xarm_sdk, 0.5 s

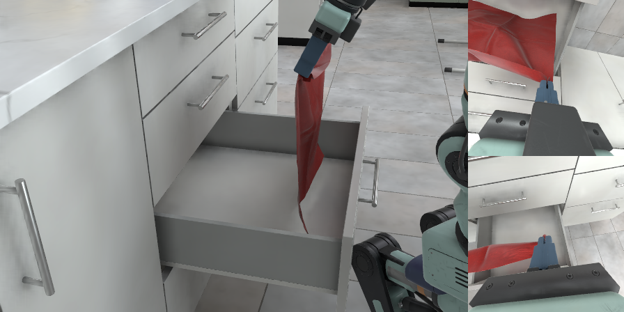R 496 7 778, 49 41 -77, 70 -72 6, 2. L 261 244 779, 31 31 -90, -71 71 0, 2. Camera -431 761 1075, 77 -41 -48, -49 -87 -3
right.set_servo_cartesian([496.4, 7.1, 777.8, 175.3, -39.6, 47.1])
right.set_gripper_position(15)
left.set_servo_cartesian([260.8, 243.9, 779.2, 180.0, 25.9, -135.1])
left.set_gripper_position(15)

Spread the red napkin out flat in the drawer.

right.set_servo_cartesian([496.9, 6.5, 779.7, 175.2, -39.6, 47.2])
right.set_gripper_position(0)
left.set_servo_cartesian([260.6, 244.2, 780.9, 179.9, 26.0, -135.0])
left.set_gripper_position(0)
